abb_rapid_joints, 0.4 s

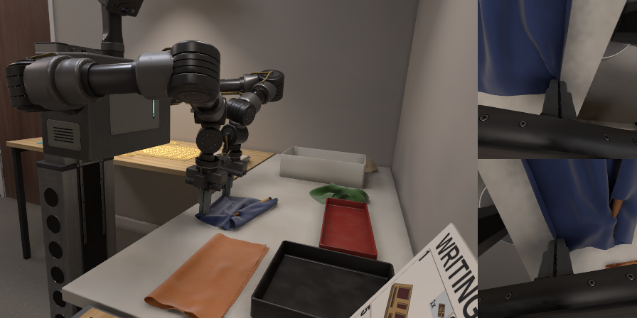R joints 98 -5 -109 113 -67 2 117, 361 9 814, -5 0 -100, 100 0 -5, 2. L joints 99 30 -118 137 -67 -6 102, 339 214 803, -10 0 -99, -99 0 10, 2. Torso joints 656. Base. Camera 769 -762 1161, -36 91 -22, 92 38 5
T_ROB_R: MoveAbsJ [98.3,-4.6,-109.4,113.4,-66.8,2.4,116.8], vmax, fine, tool0;
T_ROB_R: g_MoveTo 2.0;
T_ROB_L: MoveAbsJ [98.6,30.2,-117.8,136.8,-66.7,-5.9,102.2], vmax, fine, tool0;
T_ROB_L: g_MoveTo 1.7;
Set_torso [655.7];
Set_base [0.0,0.0,0.0];

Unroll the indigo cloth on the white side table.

T_ROB_R: MoveAbsJ [98.1,-4.7,-109.6,113.4,-66.8,2.1,116.9], vmax, fine, tool0;
T_ROB_R: g_MoveTo 0.0;
T_ROB_L: MoveAbsJ [98.0,29.9,-117.9,138.5,-66.8,-7.2,104.1], vmax, fine, tool0;
T_ROB_L: g_MoveTo 20.1;
